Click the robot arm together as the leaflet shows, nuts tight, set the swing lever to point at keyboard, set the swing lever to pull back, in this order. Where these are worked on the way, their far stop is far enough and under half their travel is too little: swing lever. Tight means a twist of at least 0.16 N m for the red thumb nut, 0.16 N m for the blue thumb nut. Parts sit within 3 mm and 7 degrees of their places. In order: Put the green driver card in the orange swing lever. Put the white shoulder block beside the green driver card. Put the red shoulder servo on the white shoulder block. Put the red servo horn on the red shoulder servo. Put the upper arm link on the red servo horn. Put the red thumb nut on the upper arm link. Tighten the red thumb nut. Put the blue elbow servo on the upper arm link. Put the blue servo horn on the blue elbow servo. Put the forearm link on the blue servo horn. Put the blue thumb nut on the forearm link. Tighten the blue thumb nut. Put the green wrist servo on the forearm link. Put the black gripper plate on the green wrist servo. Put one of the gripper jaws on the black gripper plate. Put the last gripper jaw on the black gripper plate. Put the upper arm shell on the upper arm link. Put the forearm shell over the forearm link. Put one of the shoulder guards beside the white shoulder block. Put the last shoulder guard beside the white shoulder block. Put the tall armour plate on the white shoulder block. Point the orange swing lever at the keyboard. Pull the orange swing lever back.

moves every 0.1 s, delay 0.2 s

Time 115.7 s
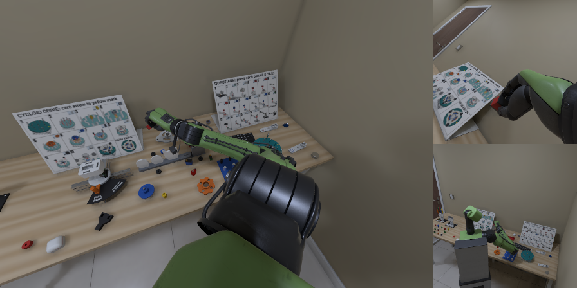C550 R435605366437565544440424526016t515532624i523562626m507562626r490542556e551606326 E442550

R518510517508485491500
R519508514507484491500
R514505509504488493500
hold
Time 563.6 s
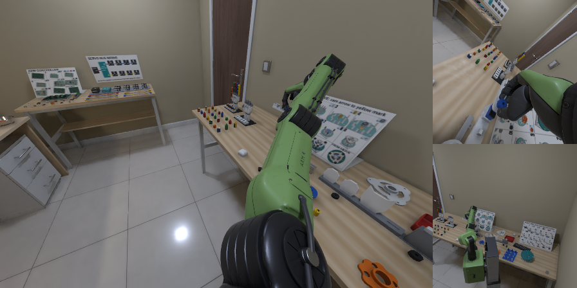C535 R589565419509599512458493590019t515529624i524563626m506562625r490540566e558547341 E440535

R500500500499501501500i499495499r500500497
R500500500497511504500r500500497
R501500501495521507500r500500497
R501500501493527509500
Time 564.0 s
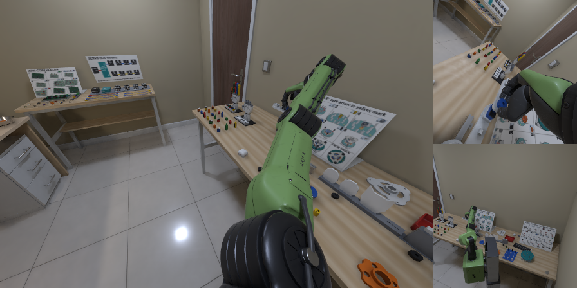C535 R589566419508599510459494591017t515530624i524563625m507562625r490540562e558548341 E440535

R502499501493528509500t502510498m499494498r500501497
R502499501493529506500t502512497i499494499m499493498
R501500501493529504500t502513496i499493498m499493497r500501498
R500500502494529501500r500501498
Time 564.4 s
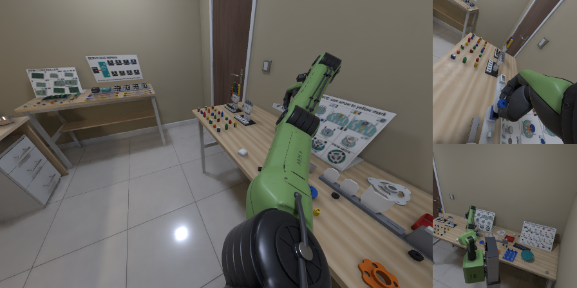C535 R589565419498600500497500600017t515530624i524563625m506562625r490541558e557548341 E440535

R500500501495529499500t501511497i499494498m500495498
R499499501496530497500t501510497i499496498m500496499r500501499
R499499500497530496500
R499499500499530496500t502512497i499496499
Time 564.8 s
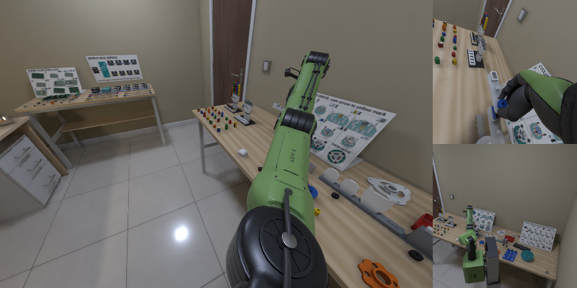C535 R589565419496600493538508592017t515529624i524562625m506561625r490542556e555550342 E440535

R499500499501530496500t502514496i499495499m500495498
R499500499504529497500t502515496
R499500498506529498500t502510497i499497499m500497499
R499499498508529500500t502511497m500496499
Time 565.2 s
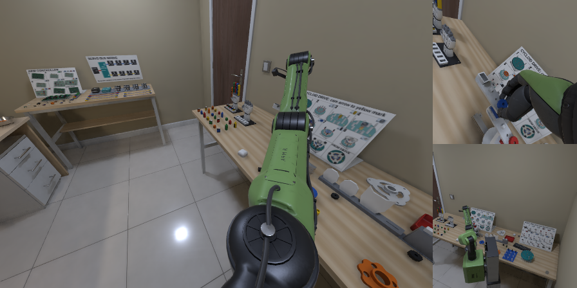C535 R589566419500600493574505567017t515529624i524562625m506561625r490543556e554551343 E440535

R499500498510529500500t502512497i499496499m500495499
R500500498511528500500t503514496i499494498m500494498
R499500497510526501500
R499500498507517501500
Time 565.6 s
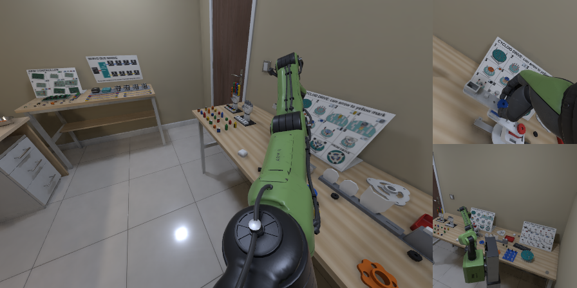C535 R589565419500600506595498531017t514530624i523562625m506561625r490543556e554552343 E440535

Rt502511497i500496499m500495498
Rt500504500i500499500m500498500
Rt500499500i500501500m500501500
R500500500t500498500i499502500m500502500
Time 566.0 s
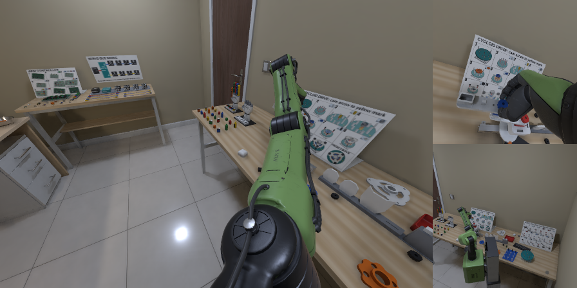C535 R589565419501599514599497512018t514529624i524562625m506562625r490543556e554553343 E440535

Rt500497500i500503500m500504500
Rt500496500i500504500m500504500
Rt501495500i500506500m500507500r500498504
Rt501497500r500497506
Ri500503500r500498507
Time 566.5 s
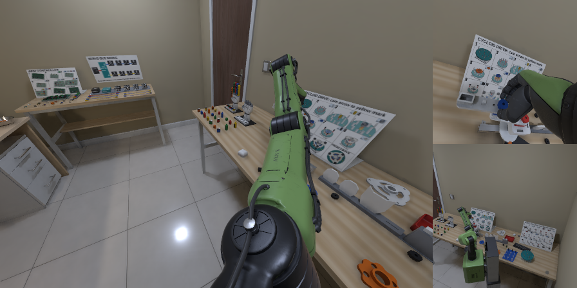C535 R589565419501599513599497512026t514525624i523567625m506566625r490543556e554553343 E440535

Rr500500506
R500500500499497500500r500500504
R500499501494483500500
R500498502488468499500
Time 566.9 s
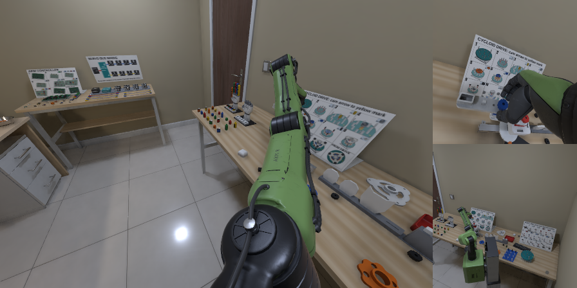C535 R589565419501599513599497512033t515523624i523570625m506571625r490540564e554552343 E440535

R500498502487459500500
R500499502489456501500
R501499502493455503500
R501499500497455504500
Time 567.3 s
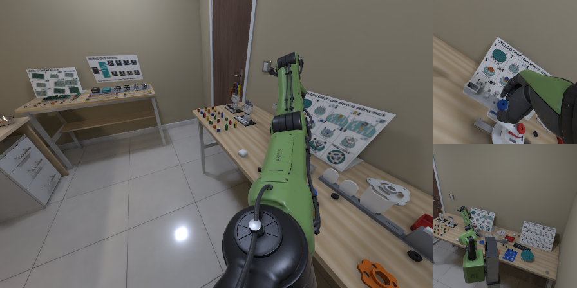C535 R589565419498600497583503555033t515523624i523571625m506571625r490540566e554551343 E440535

R501499499502455505500
R501500499506455504500
R500500499508456499500
R498500498509456494500
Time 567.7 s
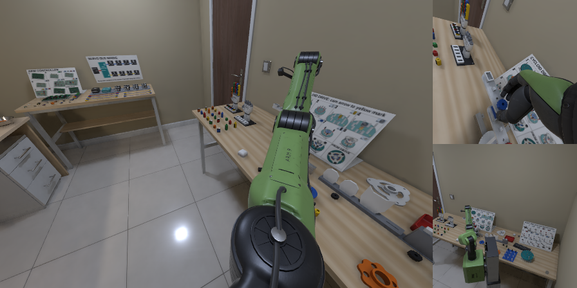C535 R589565419496600493533508594033t515523624i523571625m506571625r490540566e556549342 E440535

R497500497510457490500
R498501497510461488500t500505500i500496500m500496500
R499501497506476491500i500495500m500495500
R500500498502490496500t500505500i500495500m500495500
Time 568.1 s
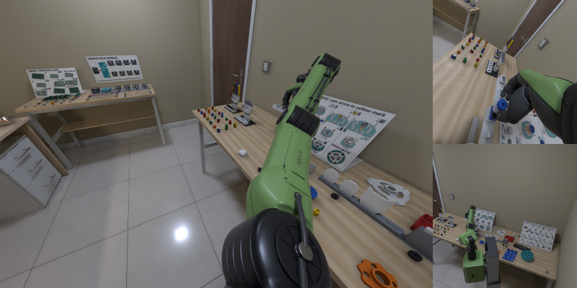C535 R589565419505600507471495596033t515523624i523570625m506571625r490540566e558548341 E440535

R500500499t500505500i500495500m500495500
Rt500504500i500495500m500495500
Rt500499500i500499500m500495500
R500500500t501503499i500498499m500499499
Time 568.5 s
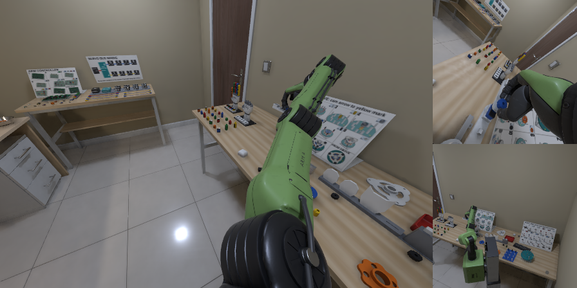C535 R589565419509599511457494590020t515529625i524564626m506564626r490540566e558547341 E440535

Rt501509498i499496499m500497498r500500499
Rt502515496i499493498m500495497r500500497
Rt501513497
R500500500500502501500m500494498r500500497
R500500501497511504500i499493498r500500497
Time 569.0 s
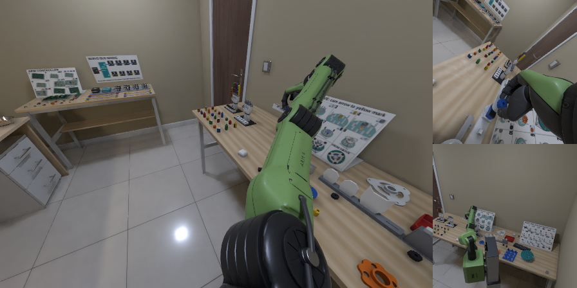C535 R589565419509599511457494590018t515531624i524564625m506563625r490540564e558547341 E440535

R501500501494521507500
R501500501493527509500t502510497i499494498m500496498r500500497
R501500501494528508500t503510497
R501499501494529506500m500496499r500501497
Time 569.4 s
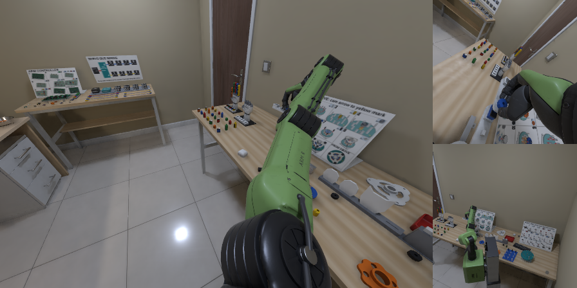C535 R589565419504600504476497597017t514531624i524563625m506562625r490540560e557548341 E440535

R501499501494529504500t503511497m500495499
R500499502494529502500t503510497m500496499
R500499501494530499500r500501499
R499499501496530497500i499495499
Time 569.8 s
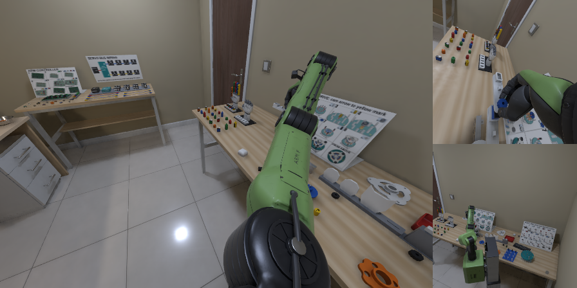C535 R590565419496600496518505598017t514530624i524563625m506562625r490541557e556549342 E440535

R498500500498530495500m500497499r500502499
R498500500500530495500t503513497i499495499
R498500499501530496500t503515496i499495499m500496499
R499499499503529498500t503516495i499494498
